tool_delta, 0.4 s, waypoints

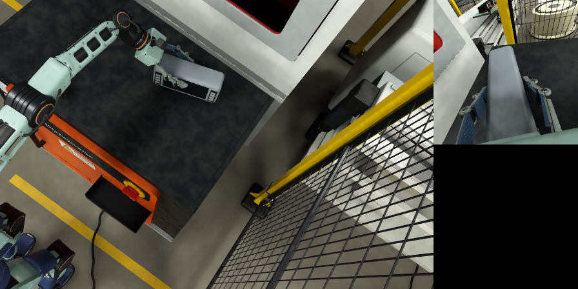R 119 1143 686, 79 60 -14, -20 4 -98, 83. Camera 2194, 18 92 35, 98 -20 0

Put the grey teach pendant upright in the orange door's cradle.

R500500500500500500474
